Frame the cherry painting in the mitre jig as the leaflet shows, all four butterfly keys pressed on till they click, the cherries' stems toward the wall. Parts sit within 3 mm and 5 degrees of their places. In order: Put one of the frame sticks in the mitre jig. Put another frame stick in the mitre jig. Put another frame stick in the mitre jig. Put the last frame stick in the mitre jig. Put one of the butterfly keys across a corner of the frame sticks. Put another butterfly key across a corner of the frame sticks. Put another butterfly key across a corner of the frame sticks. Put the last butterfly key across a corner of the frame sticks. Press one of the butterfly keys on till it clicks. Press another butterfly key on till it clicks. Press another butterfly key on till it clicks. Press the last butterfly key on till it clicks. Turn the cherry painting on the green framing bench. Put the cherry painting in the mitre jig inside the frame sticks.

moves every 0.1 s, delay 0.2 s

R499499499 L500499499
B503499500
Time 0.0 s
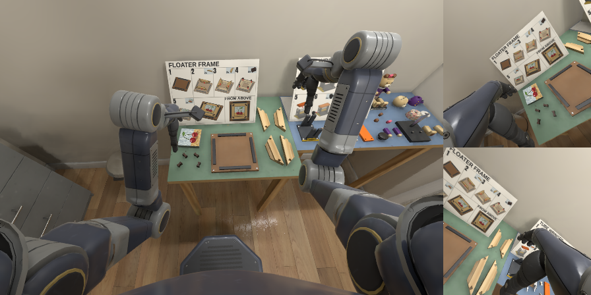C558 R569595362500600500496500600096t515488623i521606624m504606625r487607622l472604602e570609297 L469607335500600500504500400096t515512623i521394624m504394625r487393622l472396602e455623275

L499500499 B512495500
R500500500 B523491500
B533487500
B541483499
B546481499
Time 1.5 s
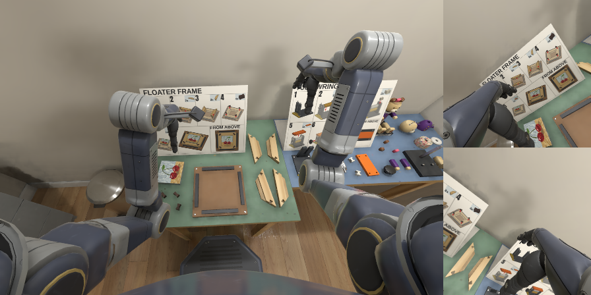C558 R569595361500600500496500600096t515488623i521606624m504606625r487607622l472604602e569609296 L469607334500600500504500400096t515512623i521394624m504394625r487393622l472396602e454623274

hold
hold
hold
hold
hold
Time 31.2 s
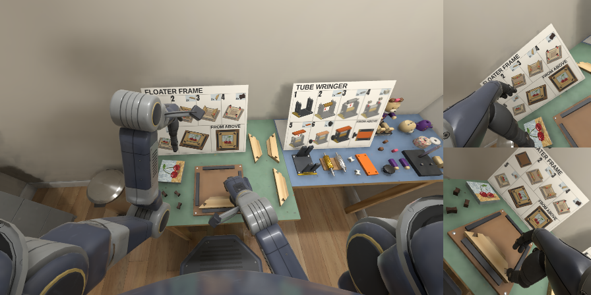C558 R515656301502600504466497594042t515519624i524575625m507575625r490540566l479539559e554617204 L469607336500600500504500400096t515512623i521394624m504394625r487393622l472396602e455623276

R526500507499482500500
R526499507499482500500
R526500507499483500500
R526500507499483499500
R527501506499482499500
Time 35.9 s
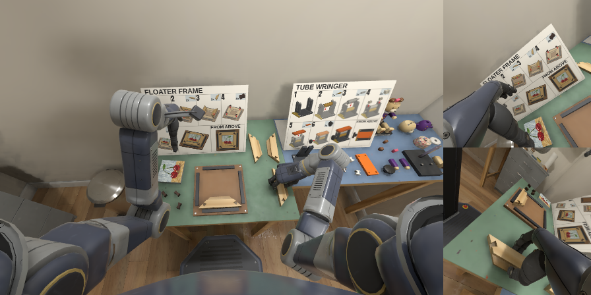C558 R565670316501600500400501499032t514523625i524569625m507569625r490540559l479540553e556630254 L469607335500600500504500400096t515512623i521394624m504394625r487393622l472396602e455623275

Rt500497500i500502500m500502500
hold
hold
R499499500t501506500i500496500m500496500r500500506l500499506
Ri500495500
Rt501507500i500495500m500495500
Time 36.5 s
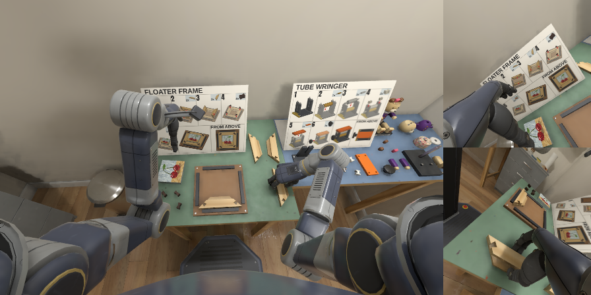C558 R565670316501600500400501499036t514520625i524571625m507571625r490540560l479540554e556630254 L469607335500600500504500400096t515512623i521394624m504394625r487393622l472396602e455623275

Rt500506500i500500499m499500500
Rt500503500i500501500
Rt500506498i500496499m500497499l500500499
Rt501510497i499492499m500493498r500500497l501500498
Rt501514496i499491498m500491497l501500497
hold
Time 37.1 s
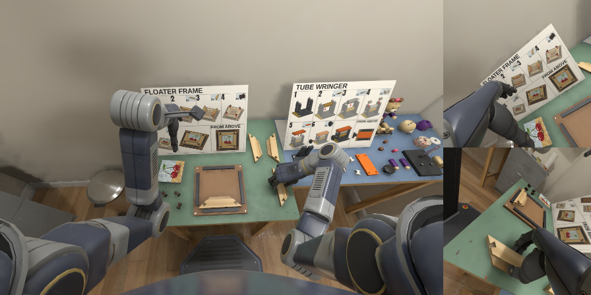C558 R564670316501600500400501499027t515526624i524567625m506568625r490540565l479539559e556630254 L469607335500600500504500400096t515512623i521394624m504394625r487393622l472396602e455623275

Rt501514496r500500497l501500497
hold
Rr500500497l500500498
R500498499r500500497l500500498
R500496499
R499493499t501514497r500501497l500501498
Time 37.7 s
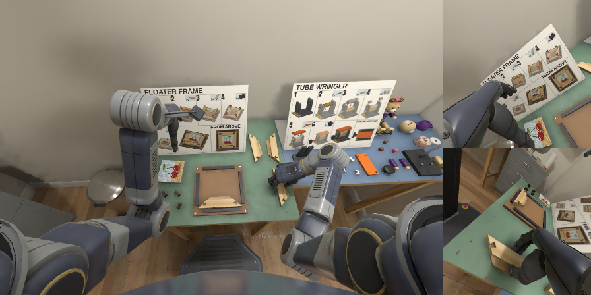C558 R564670316501600500400501499025t515526624i524566625m506567625r491540561l480539555e556630254 L469607335500600500504500400096t515512623i521394624m504394625r487393622l472396602e455623275

R498490499
R497487499500502500500
R495485500500505500500r499501499l500501499
R489486501500509500500
R482489503500513500500
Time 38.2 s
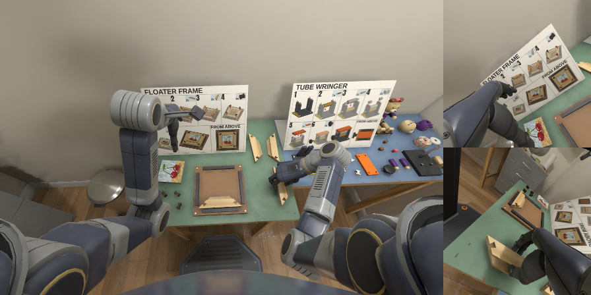C558 R564666316501600500400501500025t515526624i524566625m506567625r491541557l479540552e556630254 L469607335500600500504500400096t515512623i521394624m504394625r487393622l472396602e455623275

R477492505500516500500r500502499l500501499
R475495507500517500500
R473497507501518500500
R472499506501518500500
R474499505501518501500
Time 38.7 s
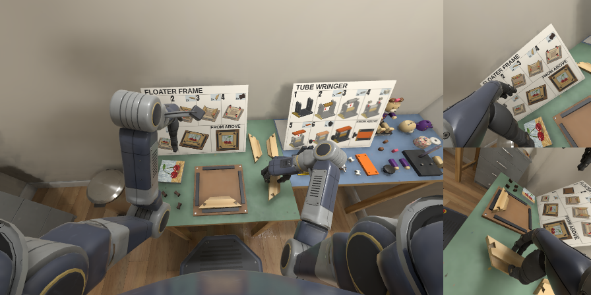C558 R554661318502600500403502525025t515526624i524566625m506567625r490543556l478541551e554630248 L469607335500600500504500400096t515512623i521394624m504394625r487393622l472396602e455623275

R475499506501518501500
R474499506500518500500
R473499506500518500500
R474500506501519500500
R475500505501519500500
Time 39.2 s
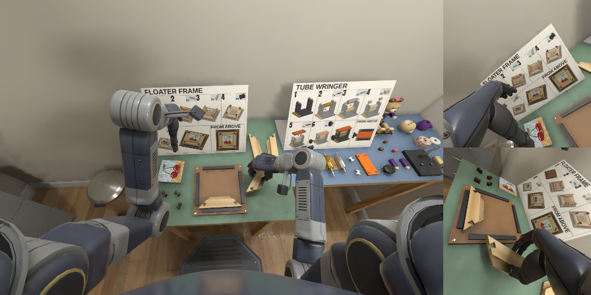C558 R540661322502600499418502557025t515526624i524566625m506567625r490543556l478541551e555630238 L469607335500600500504500400096t515512623i521394624m504394625r487393622l472396602e455623275

R474500505501518500500
R474500506500518500500
R474500506500518501500
R473500506501518501500
R473500505501518500500
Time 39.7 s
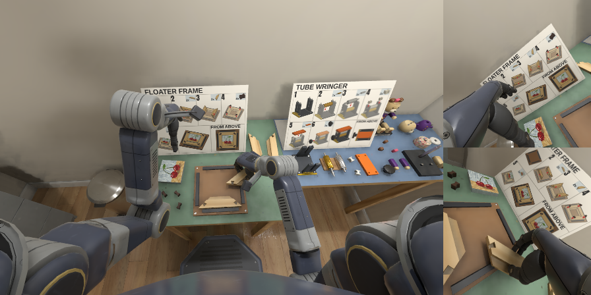C558 R525661326502600499442502582025t515526624i524566625m506567625r490543556l478541551e557629234 L469607336500600500504500400096t515512623i521394624m504394625r487393622l472396602e455623276

R474499505500518500500
R475499505500518500500
R477500504500518500500
R480501503501518500500
R482502502501516501500
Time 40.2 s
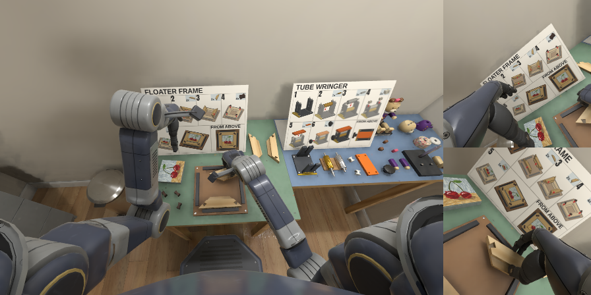C558 R511661330501600499473501596025t515526624i524566625m506567625r490543556l478541551e558630242 L469607336500600500504500400096t515512623i521394624m504394625r487393622l472396602e455623275

R487503500500512501500
R492504499500508500500
R496504499
R498503499
R499501499
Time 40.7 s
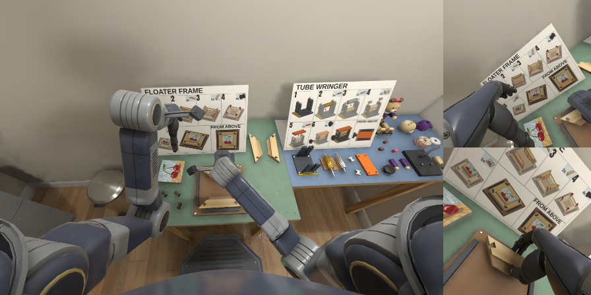C558 R502663331501600500498500600025t515526624i524566625m506567625r490543556l478541551e556630250 L469607335500600500504500400096t515512623i521394624m504394625r487393622l472396602e455623275

hold
hold
R500501499
R499503499500500502500
R499504499
R500504499
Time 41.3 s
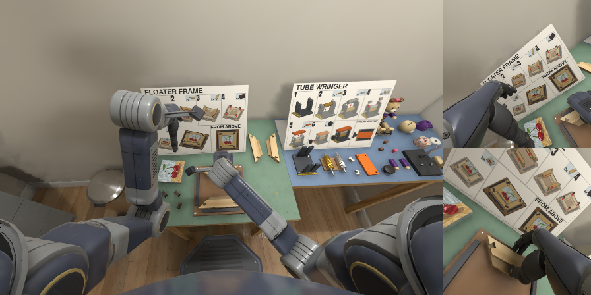C558 R502664331501600500499500600025t515526624i524566625m506567625r490543556l478541551e556630250 L469607335500600500504500400096t515512623i521394624m504394625r487393622l472396602e455623275

R500504500
R500503500
R500502500
R500502500
hold
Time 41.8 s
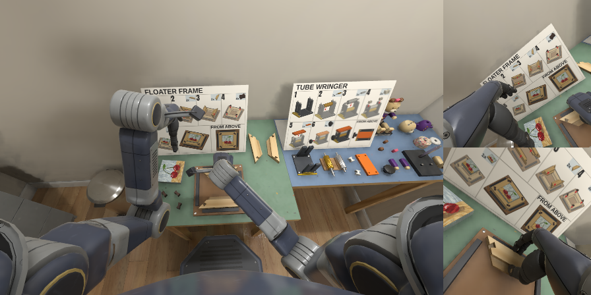C558 R501667331499600500499500600025t515526624i524566625m506567625r490543556l478541551e557630250 L469607335500600500504500400096t515512623i521394624m504394625r487393622l472396602e455623275

R500501499
hold
R500499499
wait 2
Ri499492498m500494498
hold
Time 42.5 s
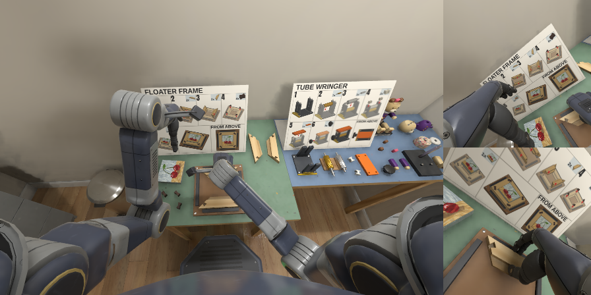C558 R501667331499600499499501600025t515526624i524566625m506567625r490543556l478541551e556630250 L469607335500600500504500400096t515512623i521394624m504394625r487393622l472396602e455623275

hold
R501500499
Rt501511498i499494499m500496499
Rt500504500i500498500m500498500
R501499499t500499500i500501500m500501500
Rt500498500i500502500m500502500
Rt500497499i500503499m500503499
Rt500496500i500504500m500504500
Rt500495500i500506500m500505500r500498504l500500503
Rl500499503
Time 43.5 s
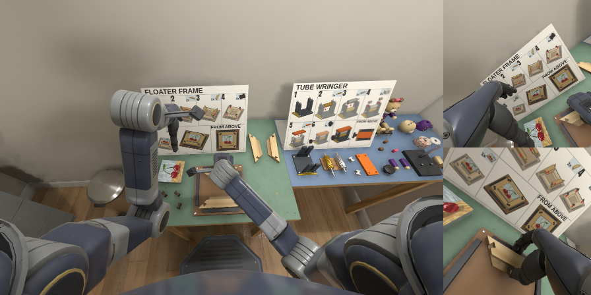C558 R501667331499600500499500600031t515523624i524569625m507570625r490543556l478541551e557630249 L469607335500600500504500400096t515512623i521394624m504394625r487393622l472396602e455623275

Rt500498500r500498507l501498506
Rr500500504l500499503
Rr500500504
Rl500500502
Rr500500502
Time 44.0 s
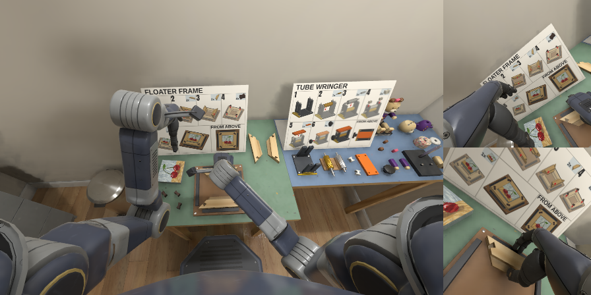C558 R501667331499600500499500600040t515519624i524574625m507574625r490541563l478540556e557630249 L469607335500600500504500400096t515512623i521394624m504394625r487393622l472396602e455623275

R500498500r500500502
R499497500l500500502
R499494499r500499501
R500491499
R501488499l501499501
R502486500500498500500
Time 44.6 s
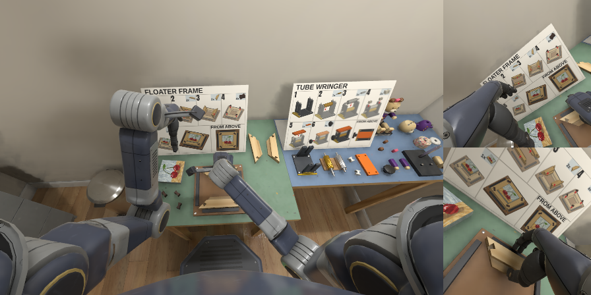C558 R501666331499600500499500600040t515519624i524574625m507574625r490541566l478540559e556630250 L469607335500600500504500400096t515512623i521394624m504394625r487393622l472396602e455623275

R505485501500494500500
R509485503500491500500
R516488505500488501500
R522491506500484501500t501502500i500499500
R525494507500483500500t500501500m499499500
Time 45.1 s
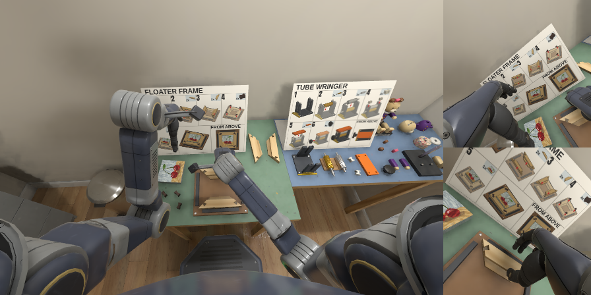C558 R503658332499600499491501600040t515519624i524574625m507574625r490540566l479539560e556630250 L469607335500600500504500400096t515512623i521394624m504394625r487393622l472396602e455623275

R525496508501483500500
R525499508501483500500
R526500508501483500500
R526499508500482501500
R526499507500482501500
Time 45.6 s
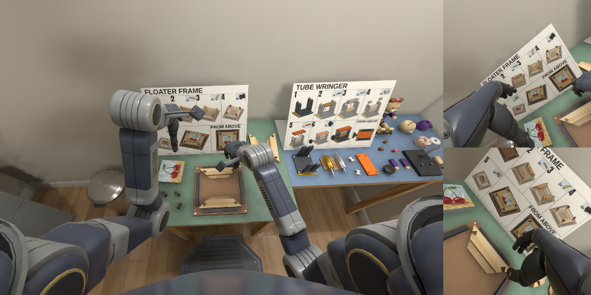C558 R516656337499600500461500592038t515520624i524573625m506573625r490540566l479539560e557630246 L469607335500600500504500400096t515512623i521394624m504394625r487393622l472396602e455623275

R526499508501483500500
R526500508501483500500
R525501508501482500500
R525501508501482500500
R526501509500483500500
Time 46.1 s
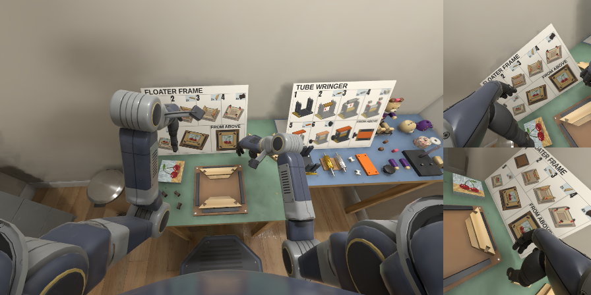C558 R531656341497600500433498574038t515520624i524573625m506573625r490540566l479539560e556630252 L469607335500600500504500400096t515512623i521394624m504394625r487393622l472396602e455623275

R527501509500483500500
R527500509501483500500
R527500509501483500500
R526500510500483500500
R525501511500483500500
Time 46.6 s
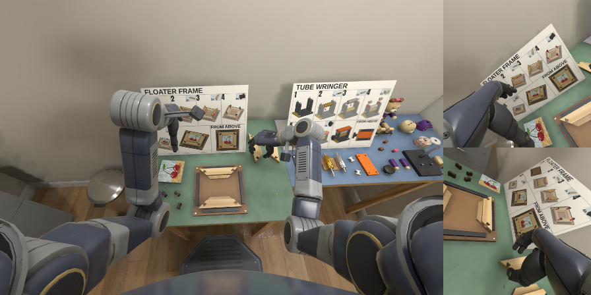C558 R545656347497600500412497548038t515520624i524573625m506573625r490540566l479539560e559628265 L469607335500600500504500400096t515512623i521394624m504394625r487393622l472396602e455623275

R524501512501483500500
R522502513501483500500
R520503514500484500500
R517504515500486500500
R513506515501490500500
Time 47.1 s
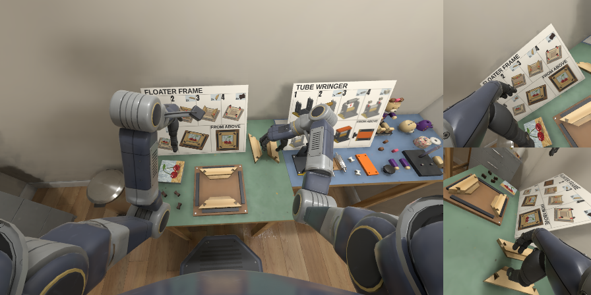C558 R559658353496600500401496516038t515520624i524573625m506573625r490540566l479539560e567621281 L469607335500600500504500400096t515512623i521394624m504394625r487393622l472396602e455623275

R509508513501494500500
R505510510
R503511507500499499500
R501510503
R500507500
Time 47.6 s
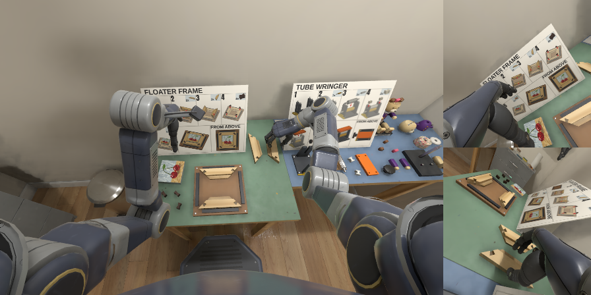C558 R566662361495600499400495500038t515520624i524573625m506573625r490540566l479539560e573612293 L469607335500600500504500400096t515512623i521394624m504394625r487393622l472396602e455623275

R499505499
R499503499
hold
hold
hold
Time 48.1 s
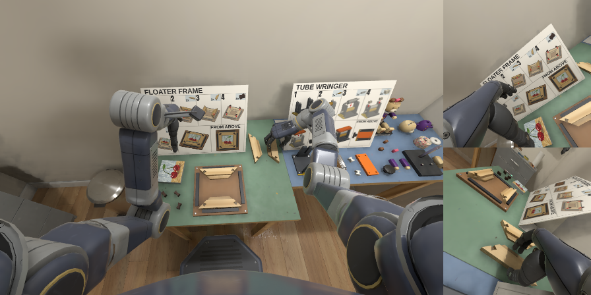C558 R566666362496600499400496499038t515520624i524573625m506573625r490540566l479539560e573610295 L469607335500600500504500400096t515512623i521394624m504394625r487393622l472396602e455623275

R499500499
R499502498501500501500
R499504498
R500505499
R500504499
R499504499
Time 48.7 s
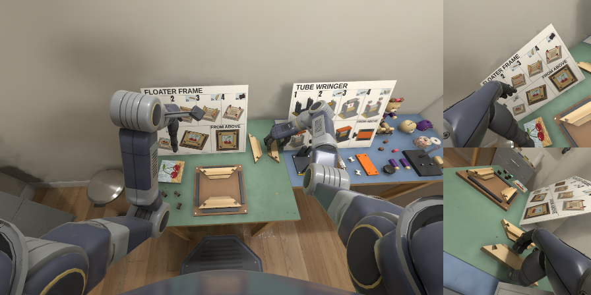C558 R566668362495600500400495499038t515520624i524573625m506573625r490540566l479539560e573611294 L469607335500600500504500400096t515512623i521394624m504394625r487393622l472396602e455623275

R499504499
R499503499
R500502499
hold
hold
